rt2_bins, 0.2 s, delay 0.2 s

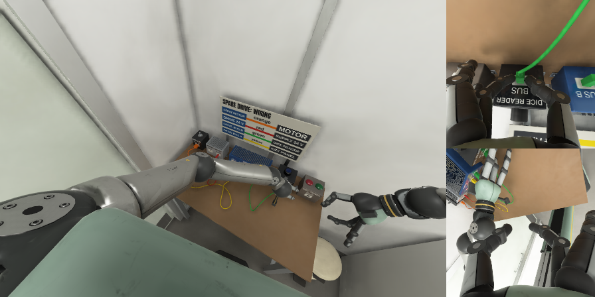R 429 -273 257, -4 59 -81, -65 -63 -43, 29, tips 0 -24 145, 23 102 129, 0 22 147, -23 102 129. L 589 -142 56, 53 -17 -83, 27 96 -2, 15, tips 0 17 144, 23 -78 145, 0 -16 147, -23 -78 145. Base. Camera 129 23 815, 61 23 -76, 35 -94 0

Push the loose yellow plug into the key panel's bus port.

0 128 147 124 130 156 107 196 128 128 128 128 128 128 128 128 128 128 128 128 113 161 139 129 128 120 204 128 129 129 128 122 124 128 127 128 128 122 124 128 128 128
